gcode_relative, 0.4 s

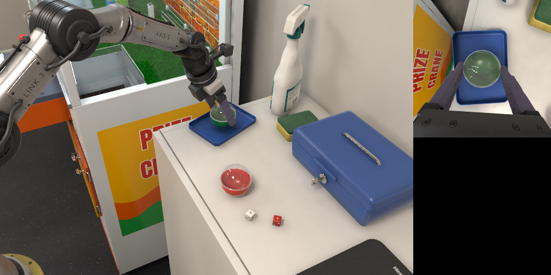R 568 239 39, 38 7 -92, 17 -99 0, 64. Camera 191 -465 631, 33 69 -64, 90 -44 -1

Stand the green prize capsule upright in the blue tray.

G91 G1 X-0.7 Y-0.1 Z1.9 A0.0 B0.0 C0.0 S80.0
